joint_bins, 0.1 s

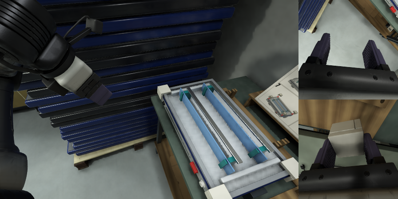R joints 90 74 -97 83 91 -83 -75, 499 -566 117, 0 0 -100, 100 -10 0, 57. L joints 100 74 -49 140 -70 111 -112, 304 320 387, 39 0 -92, 0 -100 0, 67. Torso joints 304. Base. Head 44 48. Camera 217 54 624, 48 46 -74, 69 -72 0

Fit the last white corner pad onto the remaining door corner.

134 128 132 128 129 118 128 128 128 128 128 128 128 128 128 181 128 128 128 128 128 128
